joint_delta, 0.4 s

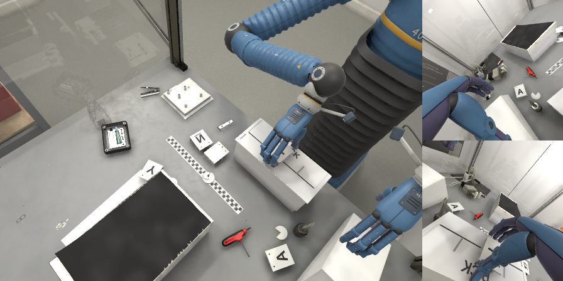R joints 59 30 -53 120 28 -98 71, 699 -50 134, 14 15 -98, 98 -14 12, 87, tips 15 -10 141, 23 92 142, 6 93 142, -10 93 138. L joints 56 16 -19 108 22 -116 25, 766 186 252, 0 0 -100, -100 0 0, 116, tips 15 27 139, 23 -111 142, 6 -111 142, -11 -112 137. Torso joints 324. Camera 1140 43 851, -38 -32 -87, -72 69 5

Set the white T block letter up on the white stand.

R508499500500507495501499t500500500i500499500m500500500r500500500 L499500500500500501500500 T501
